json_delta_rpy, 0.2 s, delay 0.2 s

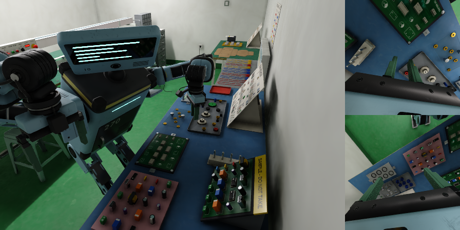R 379 -395 345, 0 0 -100, 0 100 0, 110. L 409 205 162, 0 0 -100, -77 64 0, 29. Base. Camera 843 -562 682, -51 69 -51, 81 58 -2

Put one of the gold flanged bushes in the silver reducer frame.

{"left": {"position": {"x": -2.7, "y": 38.1, "z": -20.9}, "rotation": {"roll": 0.3, "pitch": 0.1, "yaw": 7.1}}}
